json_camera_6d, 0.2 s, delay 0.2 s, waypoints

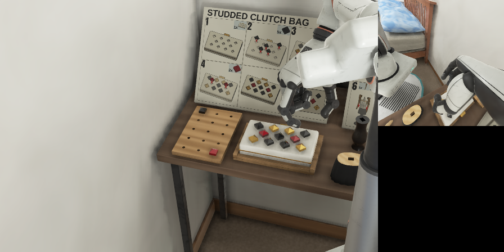R 302 -15 1290, 23 90 37, -94 31 -17, 34, tips 21 28 163, 22 106 165, 9 62 105, -14 57 94, -30 56 84. Camera 1026, -9 -76 -65
{"arm": {"position": [0.302, -0.015, 1.290], "rotation": [0.270, 0.310, -0.912, -0.936, 0.307, -0.173], "gripper": 0.034, "thumb": [0.021, 0.028, 0.163], "index": [0.022, 0.106, 0.165], "middle": [0.009, 0.062, 0.105], "ring": [-0.014, 0.057, 0.094], "little": [-0.030, 0.056, 0.084]}}

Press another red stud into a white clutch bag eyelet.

{"arm": {"position": [0.302, -0.014, 1.288], "rotation": [0.256, 0.301, -0.919, -0.940, 0.300, -0.163], "gripper": 0.053, "thumb": [0.022, 0.011, 0.177], "index": [0.021, 0.122, 0.178], "middle": [0.009, 0.062, 0.106], "ring": [-0.014, 0.057, 0.093], "little": [-0.030, 0.055, 0.084]}}
